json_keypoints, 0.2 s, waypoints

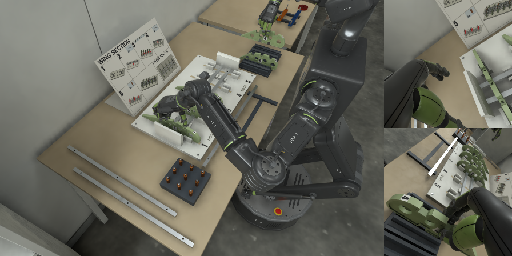R 327 -387 156, 1 5 -100, 9 99 5, 7, tips 15 35 124, 24 56 125, 6 56 125, -10 43 56, -22 42 51. L 487 376 183, 1 0 -100, -100 0 -1, 94, tips 15 8 124, 24 -101 125, 7 -101 125, -10 -40 66, -21 -39 60. Base. Camera 162 886 884, 27 -56 -78, -90 -43 0
{"right": {"points": [326.6, -393.5, 276.0, 326.1, -400.4, 155.5, 328.4, -373.9, 156.9], "thumb": [15.0, 34.7, 124.1], "index": [23.6, 56.5, 125.3], "middle": [5.7, 56.3, 125.0], "ring": [-10.0, 43.4, 55.8], "little": [-21.9, 42.0, 50.9]}, "left": {"points": [485.2, 376.1, 302.7, 430.0, 375.9, 182.0, 543.6, 376.3, 183.5], "thumb": [15.2, 7.5, 124.5], "index": [23.7, -101.1, 125.4], "middle": [6.6, -101.2, 125.1], "ring": [-9.7, -40.4, 65.6], "little": [-21.3, -38.7, 59.9]}, "base": [0.0, 0.0, 0.000]}

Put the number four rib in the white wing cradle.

{"right": {"points": [334.2, -376.8, 277.1, 334.0, -380.4, 156.7, 335.8, -360.5, 157.8], "thumb": [17.1, 55.1, 116.8], "index": [21.9, 46.1, 120.9], "middle": [5.2, 45.9, 119.5], "ring": [-10.2, 43.7, 55.6], "little": [-21.5, 41.9, 50.8]}, "left": {"points": [484.8, 376.1, 303.0, 429.7, 375.8, 182.2, 543.1, 376.1, 183.7], "thumb": [15.0, 7.9, 123.9], "index": [23.7, -100.9, 125.5], "middle": [6.6, -101.1, 125.1], "ring": [-9.8, -40.5, 65.4], "little": [-21.1, -38.7, 60.0]}}
